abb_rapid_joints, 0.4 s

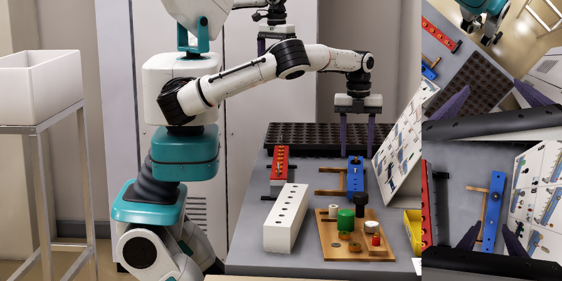R joints 114 12 -116 70 -60 80 -31, 535 -68 96, -1 0 -100, 99 -15 -1, 60. L joints 7 132 15 110 -43 93 -111, 322 356 261, 0 0 -100, -70 71 0, 128. Torso joints 273. Base. Camera 252 -1898 615, -7 96 -25, 100 7 -3
T_ROB_R: MoveAbsJ [114.3,11.8,-116.0,70.4,-60.0,80.3,-31.0], vmax, fine, tool0;
T_ROB_R: g_MoveTo 60.5;
T_ROB_L: MoveAbsJ [6.8,131.8,14.8,110.2,-43.3,93.0,-110.6], vmax, fine, tool0;
T_ROB_L: g_MoveTo 128.0;
Set_torso [273.2];
Set_base [0.0,0.0,0.0];

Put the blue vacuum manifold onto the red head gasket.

T_ROB_R: MoveAbsJ [113.6,12.0,-116.4,71.1,-60.6,79.2,-30.5], vmax, fine, tool0;
T_ROB_L: MoveAbsJ [6.7,131.8,14.8,110.2,-43.3,93.0,-110.7], vmax, fine, tool0;
Set_base [0.1,0.0,0.0];
